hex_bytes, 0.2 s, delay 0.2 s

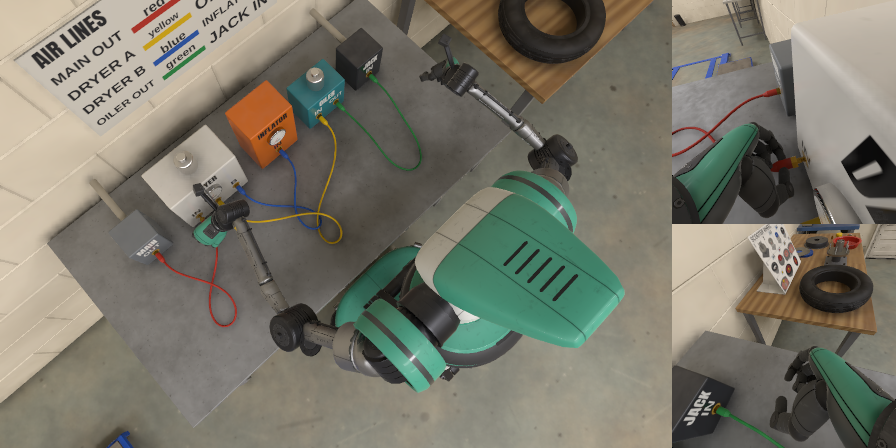R 275 1184 752, -58 78 26, 69 29 66, 13, tips 17 27 106, 17 67 108, 6 43 74, -10 40 66, -21 39 59. L -369 1314 329, -19 89 41, 67 -19 72, 2, tips 16 -35 106, 19 -57 108, 7 -45 63, -10 -42 56, -22 -42 51. Base. Camera 1347, 1 97 24, 100 -1 0

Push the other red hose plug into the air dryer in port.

800800800800800800DE780080080080080080080080080080080080080080080081880680F7FD8437FCFFF800800800800800800800800800800800800800800800800800800
